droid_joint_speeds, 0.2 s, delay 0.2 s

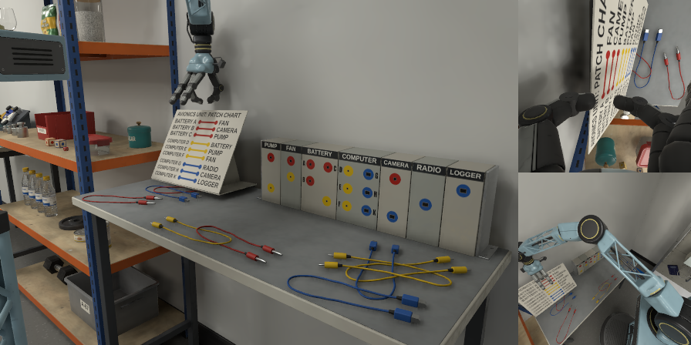R joints 25 66 44 67 134 -64 44, 907 -44 304, 0 0 -100, -92 39 0, 25, tips 0 -25 158, 30 124 157, 0 23 160, -30 125 157. Torso joints 796. Base. Camera -469 -713 412, 92 31 -24, 32 -95 -1

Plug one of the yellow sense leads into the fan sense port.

[0.24, -0.10, 0.02, 0.40, -0.23, 0.12, -0.55, 0.83, 0.000, 0.000, 0.000, 0.000, 0.000, 0.000, 0.000, 0.000, 0.000, 0.000, 0.000, 0.000, 0.000, 0.000, 0.000, 0.00]
